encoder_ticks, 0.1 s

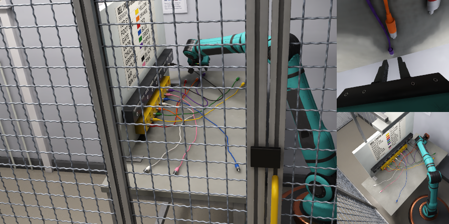R joints 15 20 86 -43 59 79, 858 -349 49, 16 -65 -75, 97 24 0, 27. Camera -253 1452 901, 54 -70 -47, -82 -57 -9
2219,2274,3023,1560,2724,2948,27

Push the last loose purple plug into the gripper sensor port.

2217,2277,3022,1552,2729,2962,27
